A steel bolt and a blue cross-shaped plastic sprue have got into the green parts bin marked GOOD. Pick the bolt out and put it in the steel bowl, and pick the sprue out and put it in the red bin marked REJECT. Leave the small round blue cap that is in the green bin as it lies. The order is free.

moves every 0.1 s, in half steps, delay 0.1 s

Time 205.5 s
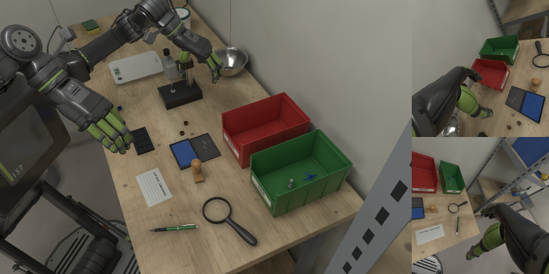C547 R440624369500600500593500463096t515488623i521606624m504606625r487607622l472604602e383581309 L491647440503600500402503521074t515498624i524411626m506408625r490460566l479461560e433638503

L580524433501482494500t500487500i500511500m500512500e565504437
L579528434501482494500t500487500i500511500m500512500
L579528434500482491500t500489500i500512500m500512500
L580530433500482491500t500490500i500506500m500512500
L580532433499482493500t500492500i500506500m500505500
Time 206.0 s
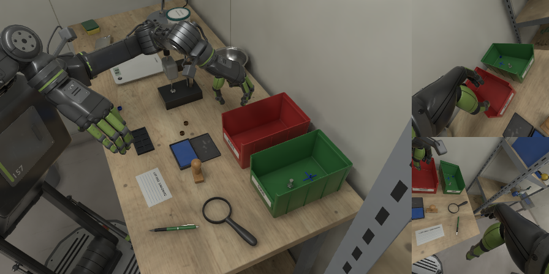C547 R440624369500600500593500463096t515488623i521606624m504606625r487607622l472604602e383581309 L513655422509600501400508505037t515480624i524428626m506427625r490460566l479461560e450640484

L579532434499482493500t500497500m500504500
L578534436501482494500t500501500i500501500m500501500
L578536436501482492500t500495499i499504499m500505499e534504408
L578538436500482491500t500500499i500501500m500501500e527504405
L576538437500482491500t500494499i500504499m500503499r500500499l500500499e522504396
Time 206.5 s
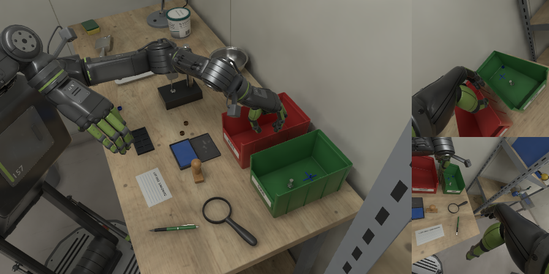C547 R440624369500600500593500463096t515488623i521606624m504606625r487607622l472604602e383581309 L534664406512599503401513490027t515475624i523432625m506432625r490460566l479461560e458642465

L573540438501482494500t500501500i500499500m500499500r499500500l500501500
L565534446501484494500i500499500l500500501
L552528457499488493500t500502501r500500501l500500501
L528516477500492496500
hold
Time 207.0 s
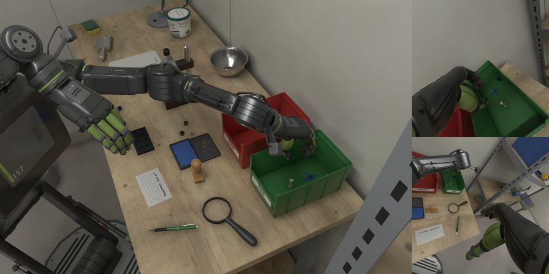C547 R440624369500600500593500463096t515488623i521606624m504606625r487607622l472604602e383581309 L551674392516599504404516477028t515475624i524432625m506432625r490460566l479461560e461642435

hold
R497498501 L496496505499500497500
L497498501
hold
hold
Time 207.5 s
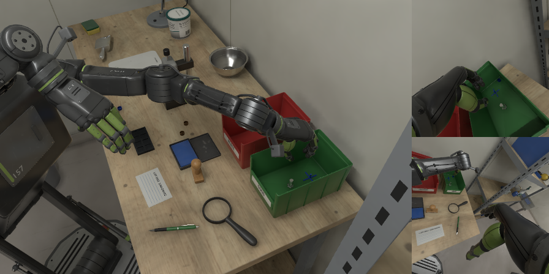C547 R440624369500600500593500463096t515488623i521606624m504606625r487607622l472604602e383581309 L552674392517598504405518476028t515475624i524432625m506432625r490460566l479461560e461642433

L495526496500498500500
L496558494501496498500
L497580492
L496586494500498500500
L491582500
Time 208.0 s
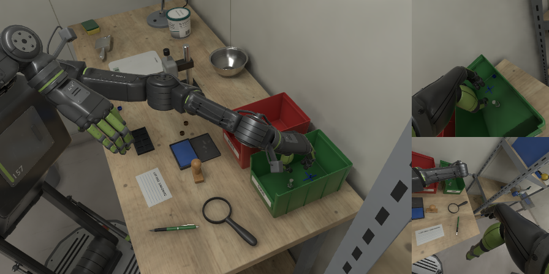C547 R440624369500600500593500463096t515488623i521606624m504606625r487607622l472604602e383581309 L552688390517598505405518474028t515475624i524432625m506432625r490460566l479461560e460648432

L487570505
L489552506e497524507
L492536503e498512499
L496516500
L496504500
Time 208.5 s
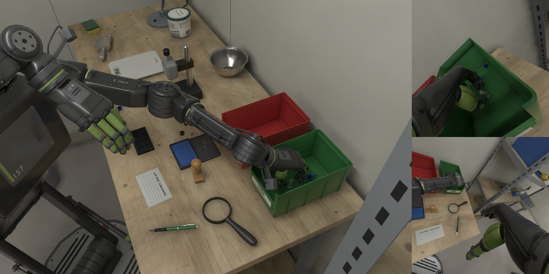C547 R440624369500600500593500463096t515488623i521606624m504606625r487607622l472604602e383581309 L550704391517598505405518474028t515475624i524432625m506432625r490460566l479461560e459656433

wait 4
L497496501
hold
hold
hold
Lt500494500i500504500m500504500
hold
Lt500494500i500505500m500504500
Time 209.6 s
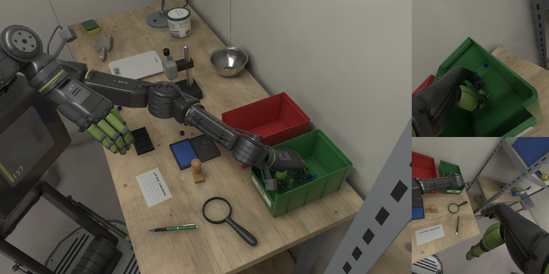C547 R440624369500600500593500463096t515488623i521606624m504606625r487607622l472604602e383581309 L550704391517598505405518474023t515472625i524434625m506434625r490460566l479461560e459656433

Lt500495500i500505500m500504500
Lt500496500i500505500m500504500
Lt500495500i500505500m500504500
Lt500495500i500505500m500504500
Lt500495500i500505500m500504500
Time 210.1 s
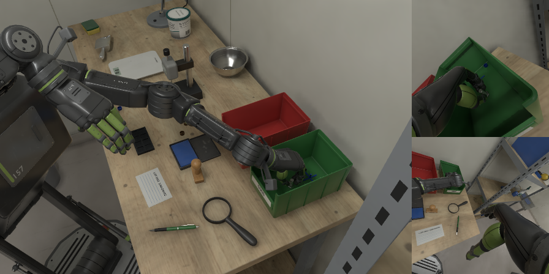C547 R440624369500600500593500463096t515488623i521606624m504606625r487607622l472604602e383581309 L550704391517598505405518474009t515465625i524441625m506440625r490460566l479461560e459656433

Lt500495500i500506500m500504500
Lt500500499i500500499m500505500
Lt500495498i499503499m500501499r500500499l500500499
Lt501490496i499504498m500502498r500500497l500500498
Ll501500497
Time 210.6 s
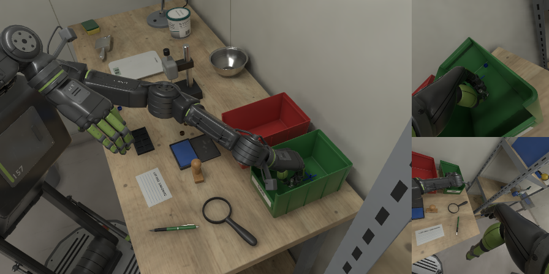C547 R440624369500600500593500463096t515488623i521606624m504606625r487607622l472604602e383581309 L550704391517598505405518474004t515463624i524444626m506443625r490460566l478461559e459656433

Lr500500497
L497488501t501492498m500503499r500500497l501499497
L497474501t501493498r500500497
L498458499r500500497l500500498
L499444497r500500497l500500498
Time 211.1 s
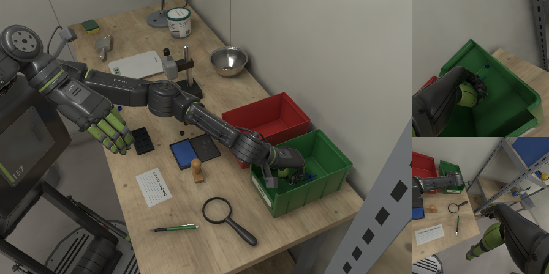C547 R440624369500600500593500463096t515488623i521606624m504606625r487607622l472604602e383581309 L551701392517598505405518474003t515461624i524444625m506442625r490460561l479460555e460655433

L499432497
L502418496r500499498l500499498
L502412496
L502408495
L502414496t502493498m500504498r500499499l500499499
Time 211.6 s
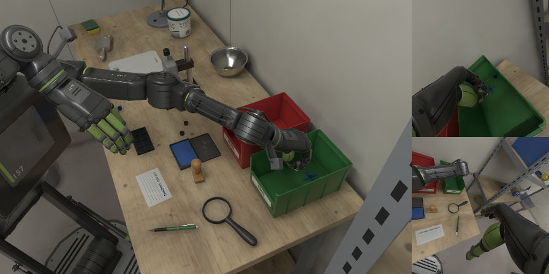C547 R440624369500600500593500463096t515488623i521606624m504606625r487607622l472604602e383581309 L552681391517598505405518474003t515461624i524444625m506443625r490459558l479459552e460647432

L500424496501500498500
L499448497
L498474499r499499499
hold
hold
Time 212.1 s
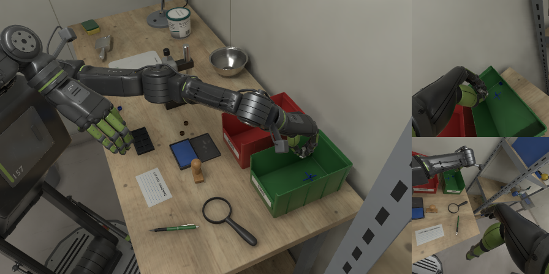C547 R440624369500600500593500463096t515488623i521606624m504606625r487607622l472604602e383581309 L553667390518598505405518474003t515461624i524444625m506443625r490458557l478458552e460638428

hold
hold
L498496510
L503496523e500496515
L507494538e501492527
L511492555500502500500
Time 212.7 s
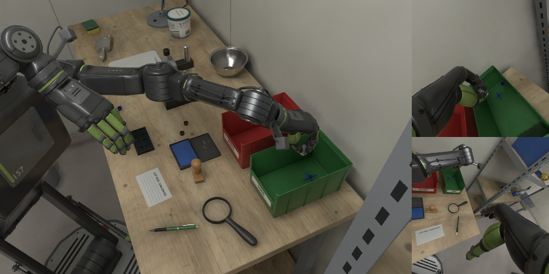C547 R440624369500600500593500463096t515488623i521606624m504606625r487607622l472604602e383581309 L554667395518598505405519474003t515461624i524444625m506443625r490458557l478458552e460637432

L514490572
L516494588
L517492601e500496565
L513490615498502499500e498490580
L508490630e491492590
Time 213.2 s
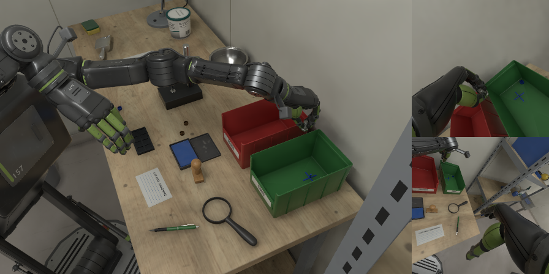C547 R440624369500600500593500463096t515488623i521606624m504606625r487607622l472604602e383581309 L559666416518598505405518475003t515461624i524444625m506443625r490458557l478458552e461637445

L501494642500502500500e483500593
L493490650i498505498r500499500e479502593
L485494657500502500500e471500595
L475500662e464500596
L464502661500502500500e453498597
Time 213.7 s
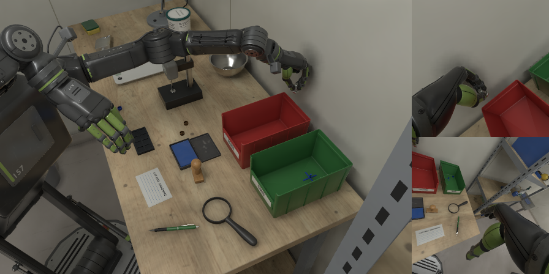C547 R440624369500600500593500463096t515488623i521606624m504606625r487607622l472604602e383581309 L558665457518598504404518477003t515462624i524444625m506443625r490457557l478458552e456637472

L455506666t501490497m500501499r500499499l500500499e441506594
L450510677t499487496m500499499e440504587
L443520678t498486495i499506498e430506580
L438522671e431504572
L432526660e429510563
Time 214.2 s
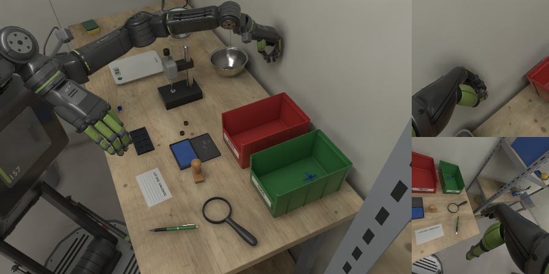C547 R439624368500600500593500463096t515488623i521606624m504606625r487607622l472604602e383582309 L541668502519598505404520479000t518461624i524443626m506455620r490457556l478458551e434638502

L428524639e431508553
L425524616497496503500
L425520591498496504500t500491497
L425514572t500494499i498507498m500496503
R492498492 L430510559500498500500
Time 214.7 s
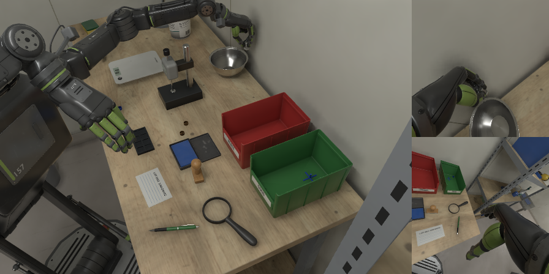C547 R440624370499600500593500463096t515488623i521606624m504606625r487607622l472604602e383581309 L524675531517598504404518476000t516458623i525441626m506449621r490457556l478458551e419640513

R493498495 L440508548t500494498
L453510536499498502500i498509497m500498501
R499498502 L468508528499498502500e479510508
L482504516
L490500507
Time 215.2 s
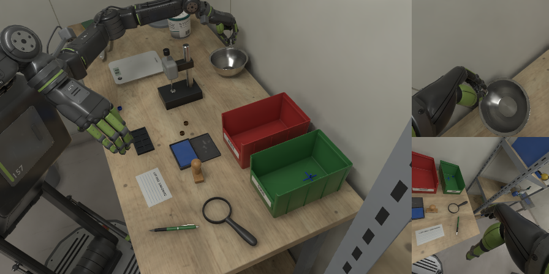C547 R440624369500600500593500463096t515488623i521606624m504606625r487607622l472604602e383582309 L511678542517598504405518475000t515458624i525442626m505448623r490457556l478458551e406643518

hold
hold
L497496497
hold
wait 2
L497496497
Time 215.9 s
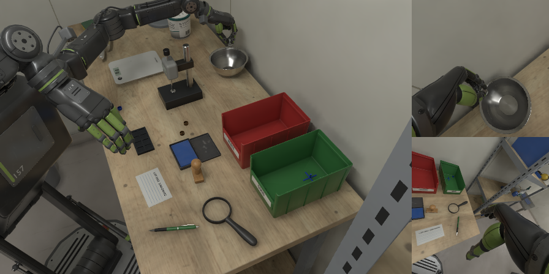C547 R440624369500600500593500463096t515488623i521606624m504606625r487607622l472604602e383582309 L511678543517598504405518475000t515458624i525442626m505448623r490457556l478458551e406642518

hold
hold
L495516476
L492538459
L492564468501500498500
L496580485
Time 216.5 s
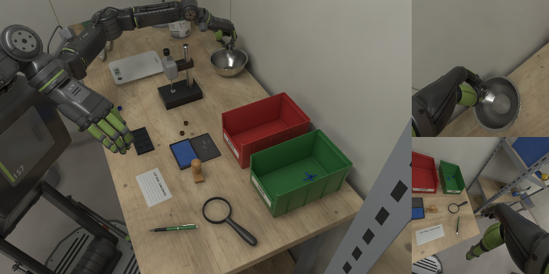C547 R440624369500600500593500463096t515488623i521606624m504606625r487607622l472604602e383582309 L510684537517598504405518475000t515458624i525442626m505448623r490457556l478458551e404642519

L498580495
L499568497t501493498i497509498m501499501
L497548497t501491497i497510497m501500501
L496530498
L496514498t500494498i498509497m500499501
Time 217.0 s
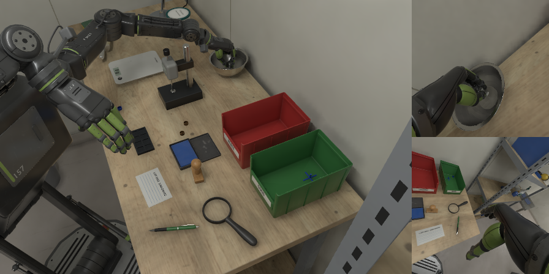C547 R440624369500600500593500463096t515488623i521606624m504606625r487607622l472604602e383582309 L510703536517598504405518475000t515458624i525442627m506449623r490457556l478458551e405643519

Lm500498501
hold
hold
Lt501496499i497506498m500497501r500501501l500500501
Lt500505500i499499499m500491502r500501502l501502502
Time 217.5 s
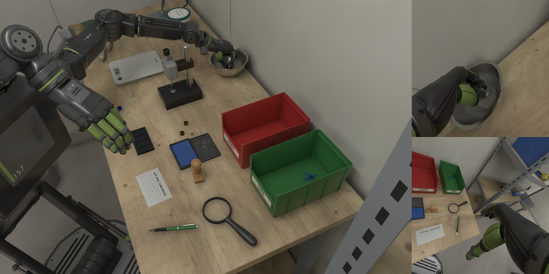C547 R440624369500600500593500463096t515488623i521606624m504606625r487607622l472604602e383582309 L510704536518598504405518475000t515458624i526442627m506448623r490457556l478458551e405643518

Lt500515500i499490499m501485502r500504506l501502505
Lt500518501i500489499m501485502r500502509l501502507
Li500491499m501485502r500501507
Li498495499m500491501l500500504
Lt500502500i498499500m500497500
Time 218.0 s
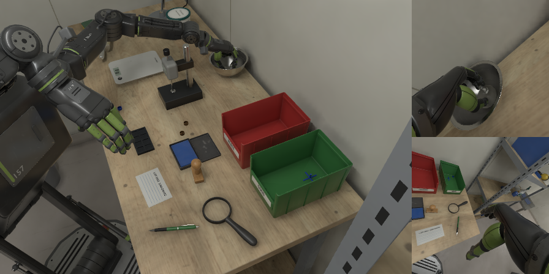C547 R440624369500600500593500463096t515488623i521606624m504606625r487607622l472604602e383582309 L510704536518598504405518475033t515476625i525429625m507428626r490460565l479461559e405643518

Lm500501500r500500501
hold
hold
L498488499
L498472499
L496452498
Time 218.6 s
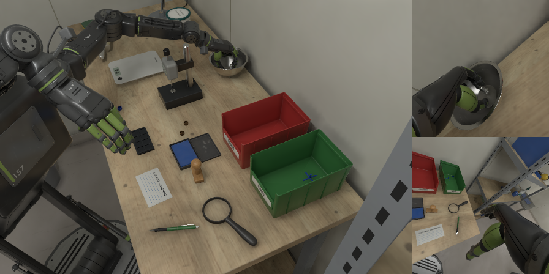C547 R440624369500600500593500463096t515488623i521606624m504606625r487607622l472604602e383582309 L510704536518598504405518475032t515477625i523429626m506429626r490460566l478461560e405643519

L497436497
L497422497
L497410497
L498404499
L498404499
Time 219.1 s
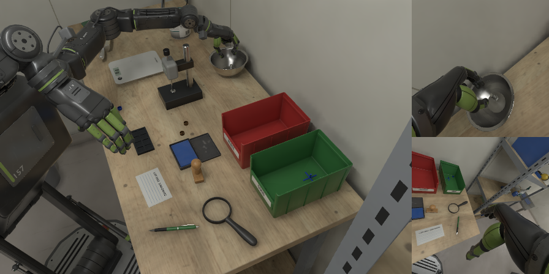C547 R440624369500600500593500463096t515488623i521606624m504606625r487607622l472604602e383582309 L510683536518598505405518475032t515477625i523429626m506429626r490460566l478461560e403642519

L499412497
L499422497
L497446497
L497474497
hold
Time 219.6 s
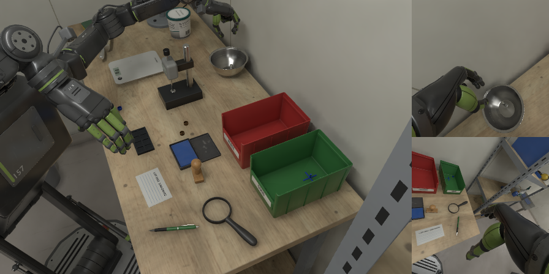C547 R440624369500600500593500463096t515488623i521606624m504606625r487607622l472604602e383582309 L510665536518598504405518475032t515477625i523429626m506429626r490460566l478461560e406641518

hold
L498498499
Lt504498500i501496500
Lt528485497i502477500m500488503r500501505l501500501
Lt548465485i503455492m500458501r498491534l500500516
Lt546448469i502439475m499437490r494449553l492478540
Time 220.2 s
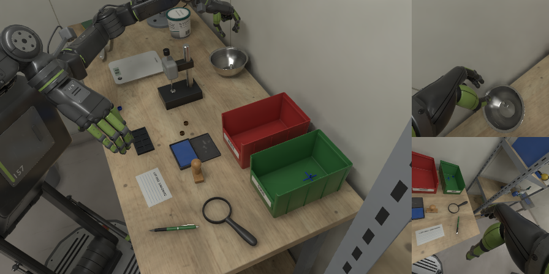C547 R440624369500600500593500463096t515488623i521606624m504606625r487607622l472604602e383582309 L510664536518598505405518475036t533469624i525415626m507422628r490461570l479461561e406641518

Lt519440457m498440478r493405530l482436536
Lt494452464m498465481r494412500l478420507
Li500491491r499451482l487441485
Lt492491494i500497497m499495496l498481489
Lt495502505i501505505m499512505r501504503l501497497
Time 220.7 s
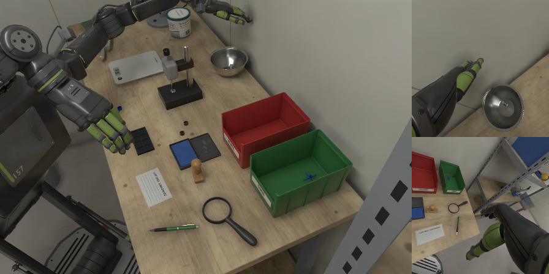C547 R439624369500600500593500463096t515488623i521606624m504606625r487607622l472604602e383582309 L510665536517598504405518475023t560399576i527359600m506362616r483363606l458381589e406641518

Lt493511513i502516514m499568506r503552516l503522513
Lt485518516i502522517m500596471r506593489l512563508
Lt479518512i501523515m501575441r506586450l518578475
Lt482512506r504544443l514554453
Lt489506502i500509504l508517459
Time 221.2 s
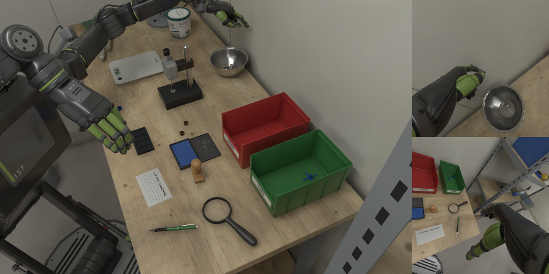C547 R440624369500600500593500463096t515488623i521606624m504606625r487607622l472604602e383582309 L510664536518598505405518475000t536418594i529387620m506461571r490463571l476463572e406641518

Lt497503501m500499493
Lt500502500r500499494l501499495
L504496482504502502500t500502500
L512494453510508502500
L523494423515514505500
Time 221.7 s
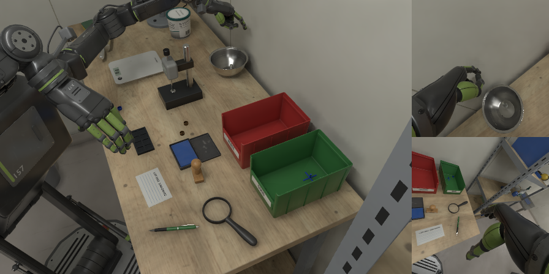C547 R440624369500600500593500463096t515488623i521606624m504606625r487607622l472604602e383582309 L512664532517598507404518478000t533422594i529390621m506460564r490463559l478462555e407641518

L529494404521518507500
L533496395524520506500
L532496392524522506500
L532496392524522506500
L532498392524522506500
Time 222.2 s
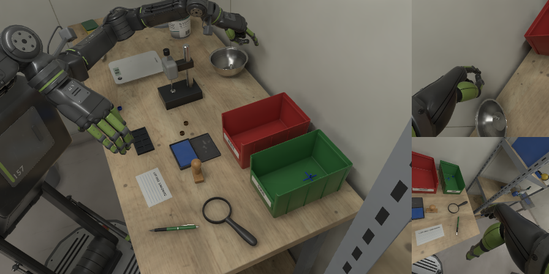C547 R440624369500600500593500463096t515488623i521606624m504606625r487607622l472604602e383582309 L520663508515596523401516498000t533422594i529390621m506460564r490463559l478462555e416641514

Re503500503 L532498392524522506500e559494465
L532498392524520506500
L531498391524520506500
L531502391524522506500
L532502394522522505500
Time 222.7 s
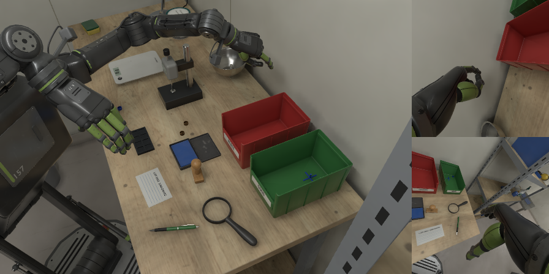C547 R440624369500600500593500463096t515488623i521606624m504606625r487607622l472604602e383582309 L529664479516590542402507520000t533422594i529390621m506460564r490463559l478462555e433640504

L530502393522522505500
L530504393524520506500
L531504391524520506500e554488421
L531504391524522504500
L530504393524522504500
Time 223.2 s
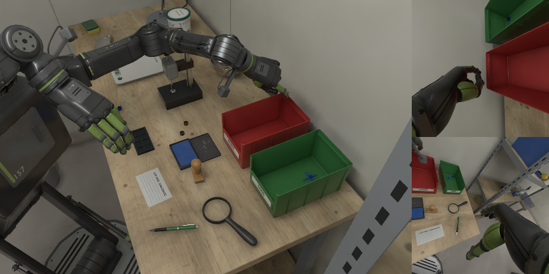C547 R440624369500600500593500463096t515488623i521606624m504606625r487607622l472604602e383582309 L539665451520580557408495540000t533422594i529390621m506460564r490463559l478462555e449638485

L529506395524522506500
L529508395524522506500
L531508396523522503500
L531508396523522503500
L525508404522520505500
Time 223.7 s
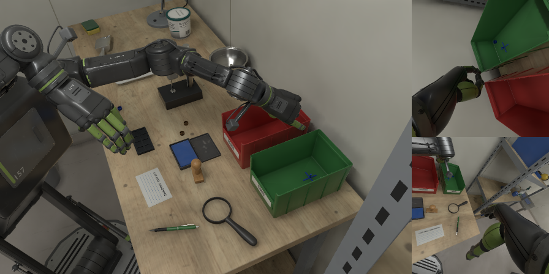C547 R440624369500600500593500463096t515488623i521606624m504606625r487607622l472604602e383582309 L548667422529567568419480555000t533422594i529390621m506460564r490463559l478462555e460637458

L519506417518516504500
L513504445513512501500
L504500476
hold
hold
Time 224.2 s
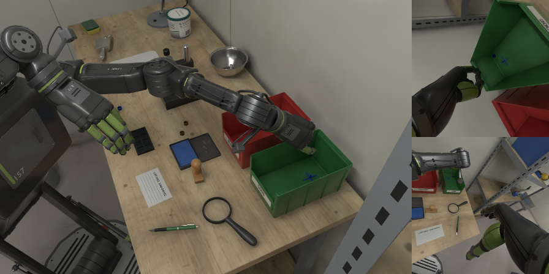C547 R440624369500600500593500463096t515488623i521606624m504606625r487607622l472604602e383582309 L553669407535559573426470560000t533422594i529390621m506460564r490463559l478462555e461637435

L497498503
Re504492495 L497512501
L498534499
L498558499500502500500
L498576499
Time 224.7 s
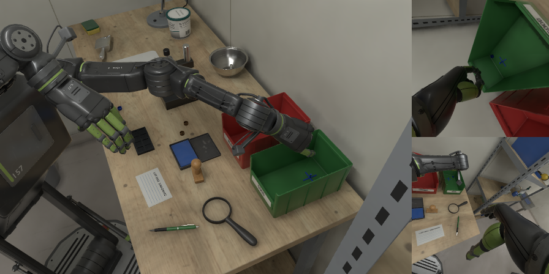C547 R440624369500600500593500463096t515488623i521606624m504606625r487607622l472604602e383581309 L553676407536559572426471561000t533422594i529390621m506460564r490463559l478462555e461640436

L497578501
L496578498
L496570498
L496560498
L496546500
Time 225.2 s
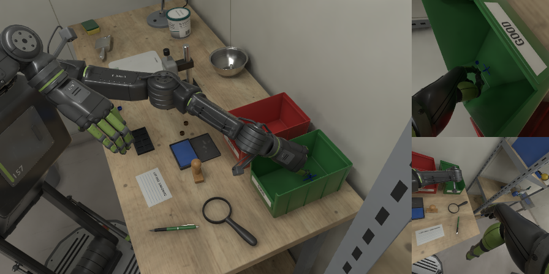C547 R440624369500600500593500463096t515488623i521606624m504606625r487607622l472604602e383581309 L553697407536559572426471561000t533422594i529390621m506460564r490463559l478462555e460651434

L497532501
L497516501
hold
L496502500
L496502500i502499500
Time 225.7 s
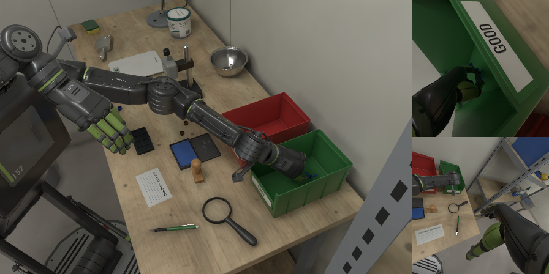C547 R439624369500600500593500463096t515488623i521606624m504606625r487607622l472604602e383581309 L553701407536559572426471561000t533422594i527391621m506460564r490463559l478462555e460653434

Li503499500
L494500499500500504500
L488500497499500508500
L479498493497500512500i504499499
L472498490495500515500
L466498487493500521500i505499499
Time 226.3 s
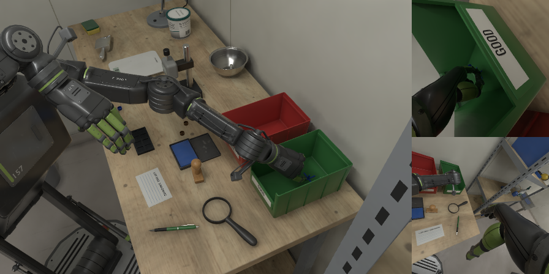C547 R440624369500600500593500463096t515488623i521606624m504606625r487607622l472604602e383581309 L551701406533563570428469562000t533422594i527391621m506460564r490463559l478462555e460652434

L464496488492500523500
L463496486491500525500
L463498486491500526500i505500500
L463498486491500525500i505500500e501488494
L464500487494500524500
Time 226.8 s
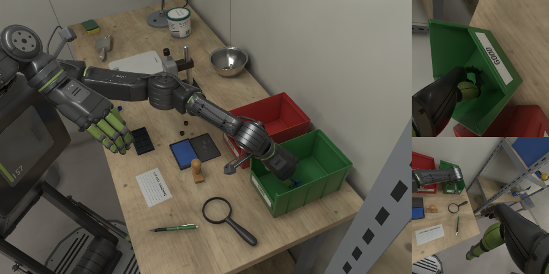C547 R440624369500600500593500463096t515488623i521606624m504606625r487607622l472604602e383581309 L542700402520574564434462565000t533422594i528390621m506460564r490463559l478462555e460651436

L469500491496502520500i505499500
L475502491495502515500
L485494495498500510500
L492478494499498506500
L501470494496492500500
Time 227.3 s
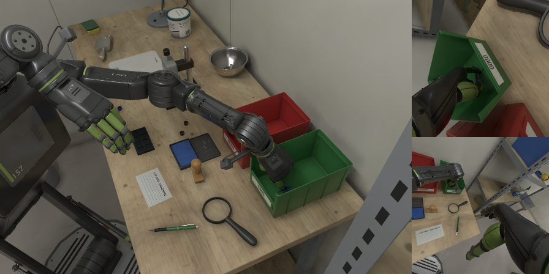C547 R440624369500600500593500463096t515488623i521606624m504606625r487607622l472604602e383581309 L537699400511579560439457567000t533422594i532390621m506460564r490463559l478462555e461649436

L505470493490482493500i498500500
L507480494485474489500i496501500
L509484495481472487500
L510490493481472489500
L510494491483472490500
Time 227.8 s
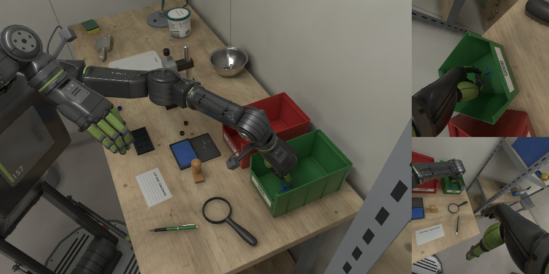C547 R440624369500600500593500463096t515488623i521606624m504606625r487607622l472604602e383581309 L539694398506586551424471558000t533422594i529391621m506460564r490463559l478462555e461647436

L510496491483472488500
L510496491481472487500
L510496493481474487500
L508496492483474488500
L508498492483472488500
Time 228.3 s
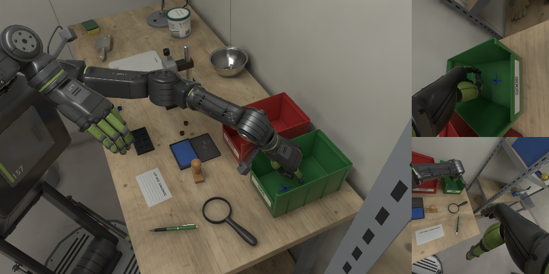C547 R440624369500600500593500463096t515488623i521606624m504606625r487607622l472604602e383581309 L543694395503593537409488539000t533422594i529391621m506460564r490463559l478462555e461648436

L508498491481472487500
L510498491481472487500
L510498493483472488500
L508500492483472488500e499500493
L508500491481474487500
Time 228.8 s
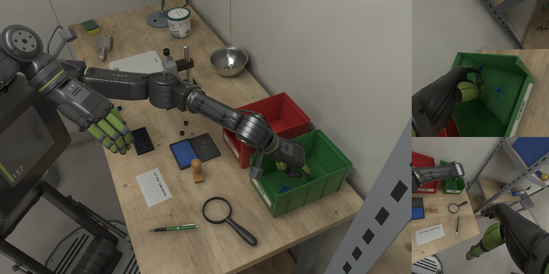C547 R440624369500600500593500463096t515488623i521606624m504606625r487607622l472604602e383581309 L546694392506598521401503514000t533422594i529391621m506460564r490463559l478462555e461650436

L508498492481474487500
L508498492483472488500
L508498491483472488500
L508500491481472487500
L505500493486478492500
